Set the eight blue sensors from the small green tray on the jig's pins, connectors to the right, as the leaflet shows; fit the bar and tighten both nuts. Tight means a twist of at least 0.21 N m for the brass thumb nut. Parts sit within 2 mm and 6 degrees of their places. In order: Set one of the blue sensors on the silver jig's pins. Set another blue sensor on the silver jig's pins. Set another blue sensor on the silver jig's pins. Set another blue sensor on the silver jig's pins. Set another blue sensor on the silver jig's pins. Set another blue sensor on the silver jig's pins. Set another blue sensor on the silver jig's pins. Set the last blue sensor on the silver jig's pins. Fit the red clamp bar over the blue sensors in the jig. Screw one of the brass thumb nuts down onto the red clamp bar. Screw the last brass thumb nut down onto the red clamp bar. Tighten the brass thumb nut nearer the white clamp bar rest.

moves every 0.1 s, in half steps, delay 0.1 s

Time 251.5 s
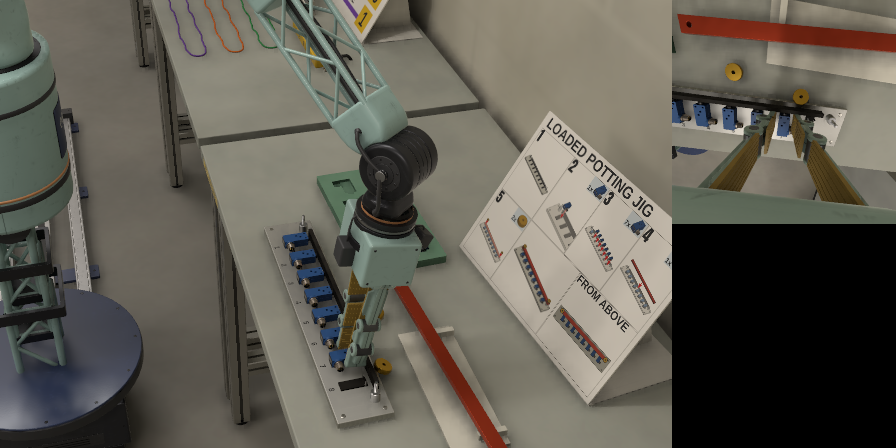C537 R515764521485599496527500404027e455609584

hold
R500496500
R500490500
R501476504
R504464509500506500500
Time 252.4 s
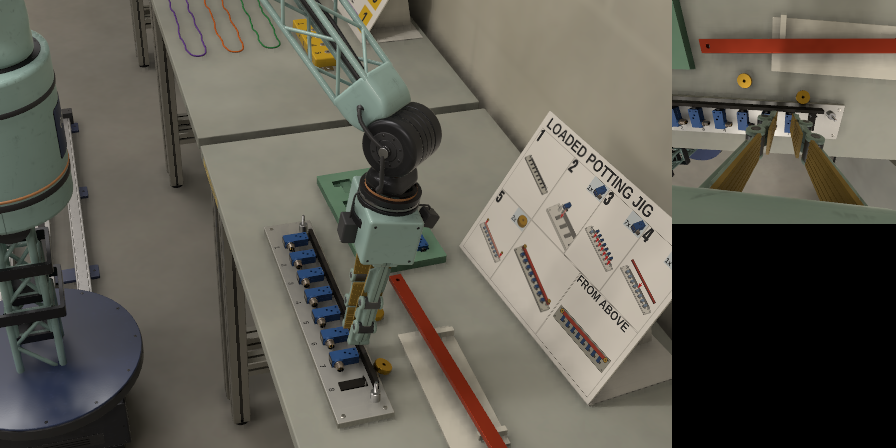C537 R517755526486599497516500401027e454603587

R541498586503554498500
R541498590504556499500
R543500592506558501500
R543502592507556500500
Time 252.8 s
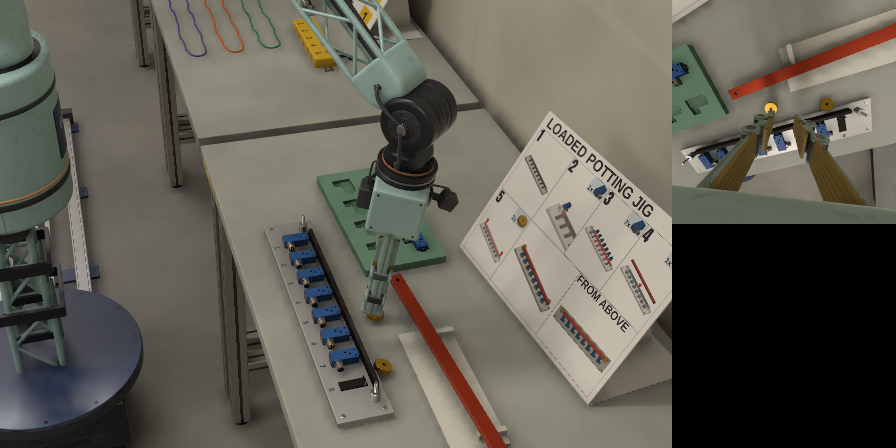C537 R526754544487599503478500402038e458601595

R543500592507556500500
R543498592508556502500
R544500591507558503500
R543502589508556504500
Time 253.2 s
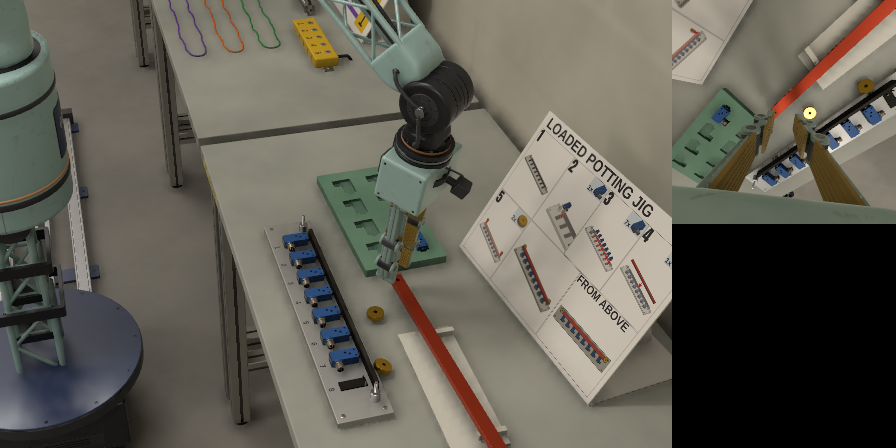C537 R536754567489599512436502424038e464600605

R541500590508556504500
R541502586509552506500
R536502575508546504500
R531504564508538504500
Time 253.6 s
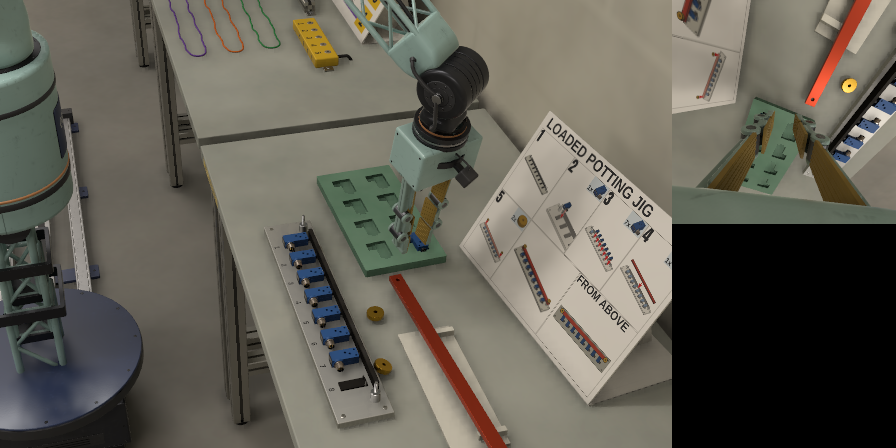C537 R544754583491598518413501451038e467601611

R519510543507526503500
R513518523504514499500
R506518508503506498500
R501510502
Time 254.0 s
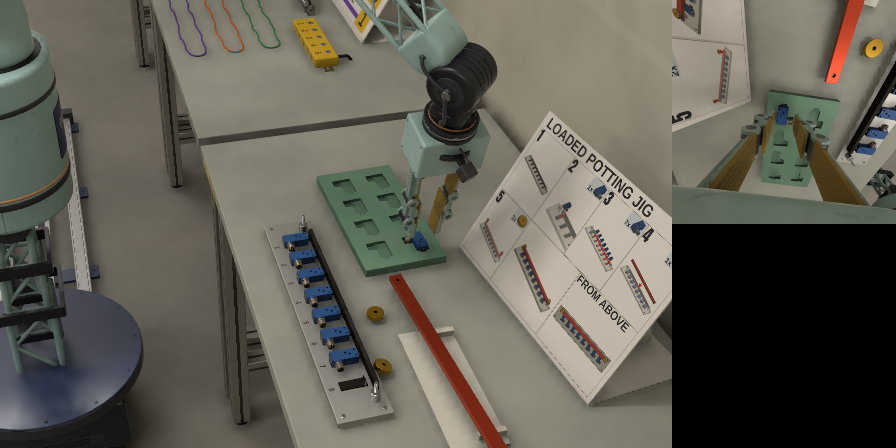C537 R548756593492597522405499470038e470603614

hold
R500502500
hold
hold
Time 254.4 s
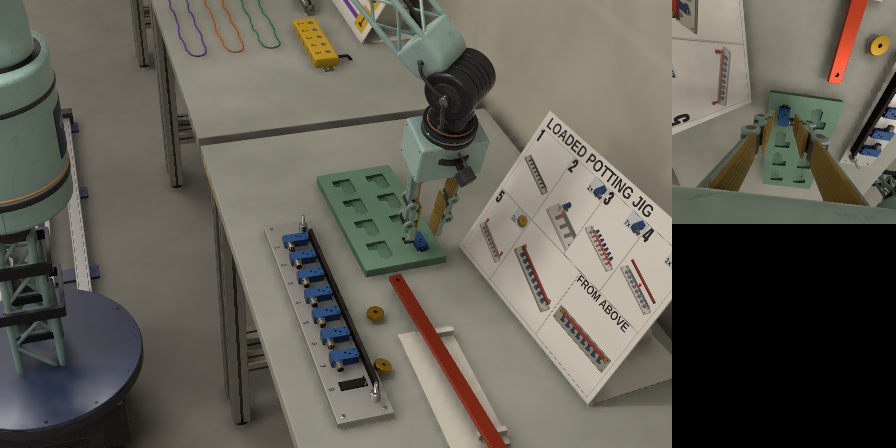C537 R548758593493597523404500471038e470603614

R500504500
R500512500
R500524500
R500532500
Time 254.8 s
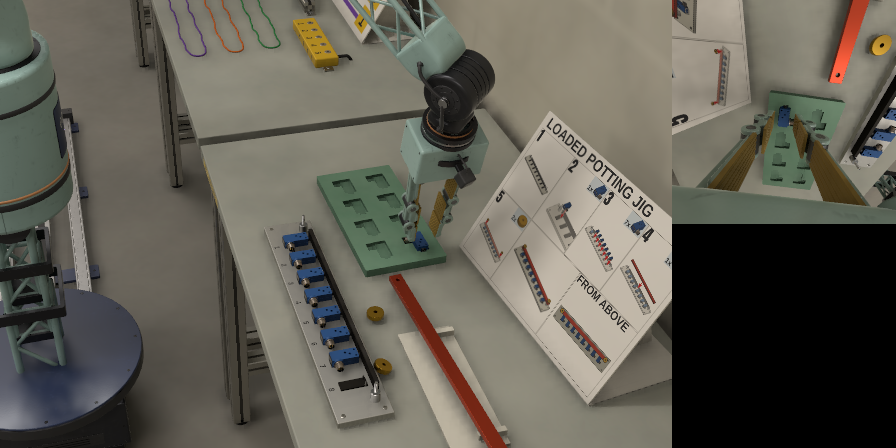C537 R548759593493597524404500471038e470604614

R500528500
R500516500500502500500
R500506500
R500502500500500500500
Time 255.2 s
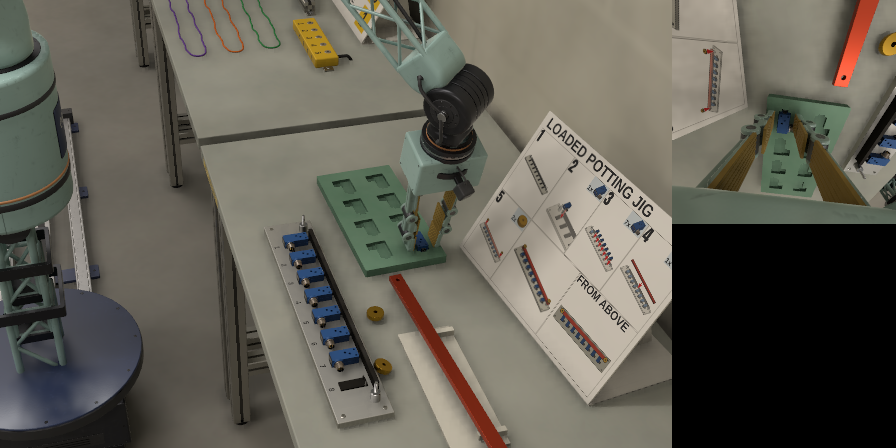C537 R548764593493597524404500471038e472608613

hold
R500500500500500500471
hold
hold
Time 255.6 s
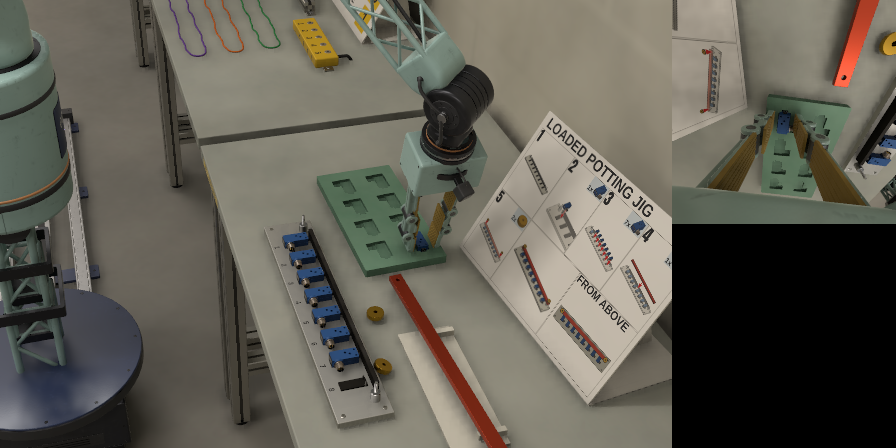C537 R548765593493597524404500471036e472608613

hold
hold
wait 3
R500496500
R500490500
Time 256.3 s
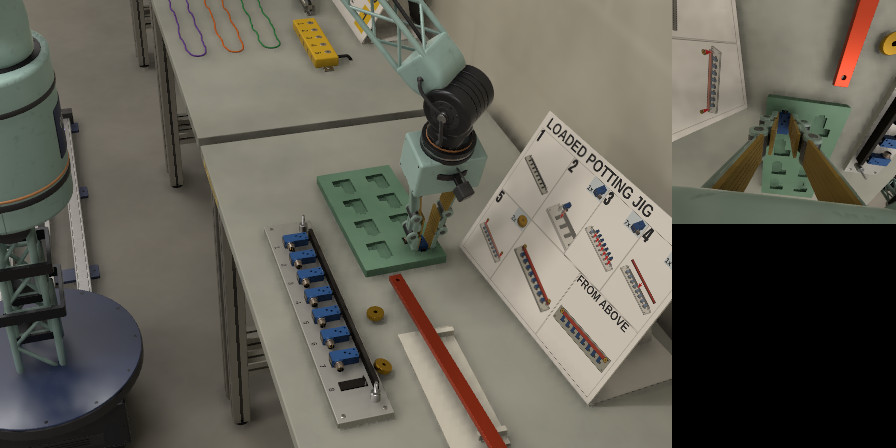C537 R548765593493597524404500471020e472608613

R499474498500498500500
R498458494500496500500
R494446480499490498500
R487448463499482498500
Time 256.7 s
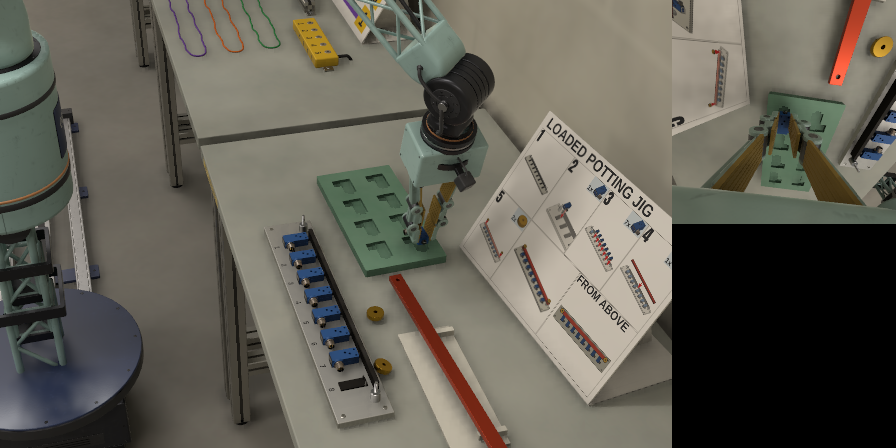C537 R548758592493597523405501469020e470605613

R477466441497470499500
R472482420496460498500
R469496407496452498500
R467500404493450497500
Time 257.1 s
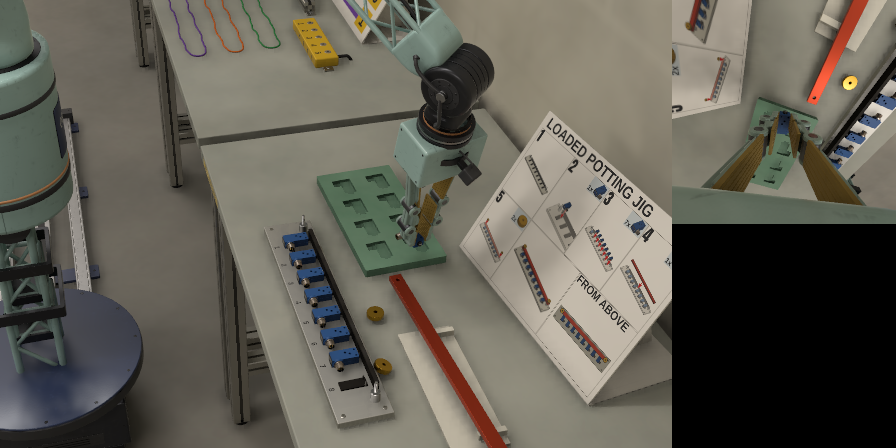C537 R543751579490598520415502447020e466601609

R466502403493448497500
R465500401493448500500
R465502401493448500500
R466504403494448502500
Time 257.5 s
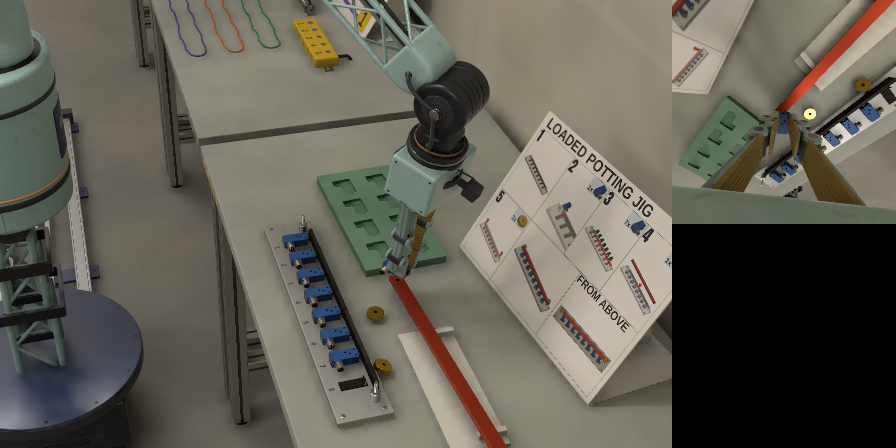C537 R536751558486598513442503419020e463604600

R465502401494448502500
R466500400495448503500
R465500401495448503500
R466502403496450505500
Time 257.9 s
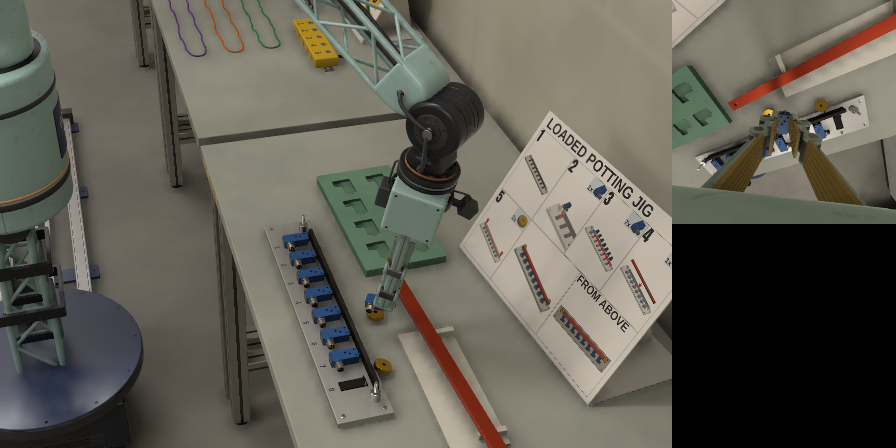C537 R528751536482598505477501403020e460609592

R466504403494450506500
R468504406496450508500
R472512420497458507500
R479522437496466505500
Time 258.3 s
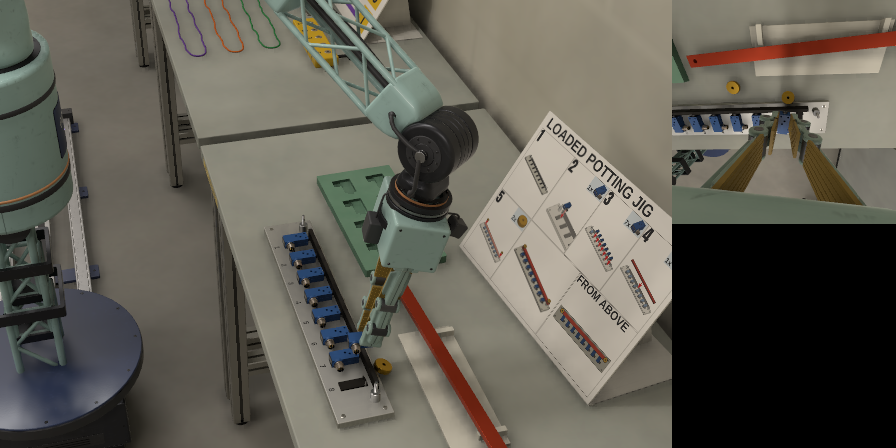C537 R521752516478597498513501401020e458615584

R487532458495478503500
R493536478497488502500
R497530492
R500514500
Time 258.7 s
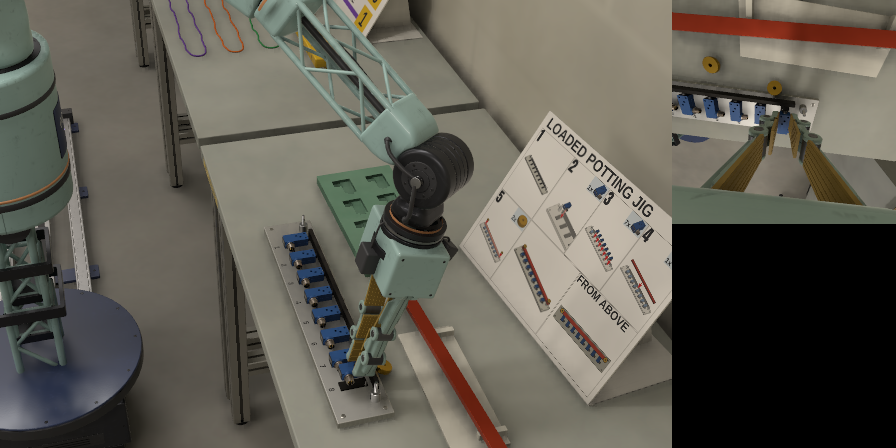C537 R519758509476597495527501404020e457621580

R501504502
R500502500
hold
hold
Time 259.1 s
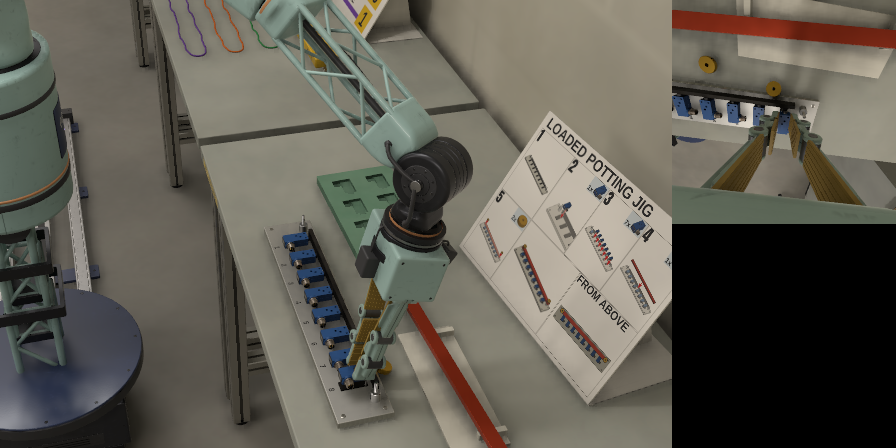C537 R519759509476597494527500404020e458622580

R501504502
R501510502500502500500
R500516500
R500518500
